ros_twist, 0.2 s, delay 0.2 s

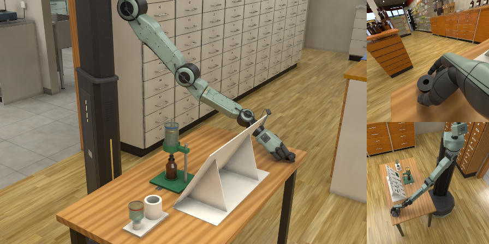R 545 -636 19, 66 -29 -69, -40 -92 0, 47, tips 19 11 149, 19 102 150, 8 52 89, -13 48 79. Base. Camera -804 -1788 884, 51 77 -38, 84 -55 2

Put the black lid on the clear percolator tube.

twist: {linear: {x: 0.000, y: 0.000, z: 0.000}, angular: {x: 0.00, y: 0.00, z: 0.00}}
gripper: {position: 0.038}
thumb: {thumb_x: 0.000, thumb_y: 0.009, thumb_z: 0.000}
index: {index_x: 0.000, index_y: -0.011, index_z: 0.000}
middle: {middle_x: 0.000, middle_y: 0.000, middle_z: 0.000}
ring: {ring_x: 0.000, ring_y: 0.000, ring_z: 0.000}
cmd_vel: {linear: {x: 0.000, y: 0.000}, angular: {z: 0.00}}
